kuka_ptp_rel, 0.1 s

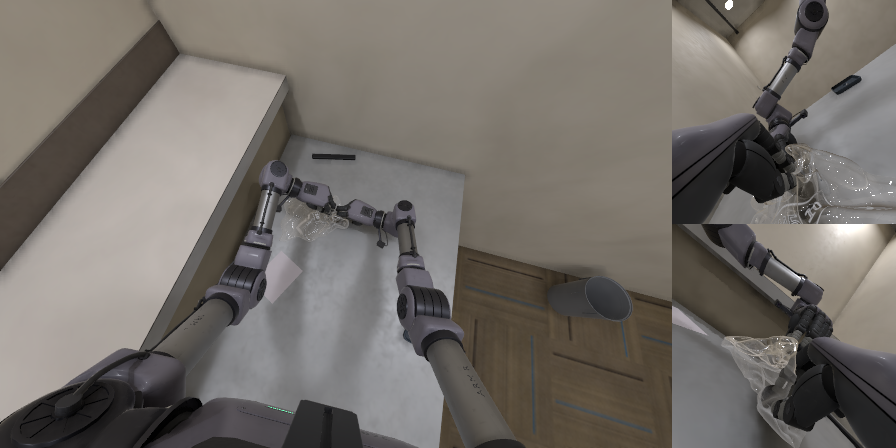R joints 35 -8 38 77 -73 -104, 539 65 32, 9 67 -73, 10 73 68, 15, tips 14 32 124, 22 63 126, 5 60 125, -12 43 56, -28 40 51. L joints 27 3 74 65 -96 -81, 527 104 91, 0 -41 -91, 1 91 -41, 0, tips 15 -35 124, 21 -49 125, 5 -46 125, -12 -43 56, -28 -40 51. Torso joints 483. Base. Camera 215 12 810, 35 8 -93, 21 -98 0

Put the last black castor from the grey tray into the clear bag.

R: GRIP(0.5)
R: SET_thumb({thumb_x -0.7, thumb_y -4.4, thumb_z 1.9})
R: SET_index({index_x 0.5, index_y 2.9, index_z 1.0})
R: SET_middle({middle_x 0.0, middle_y 3.4, middle_z 0.5})
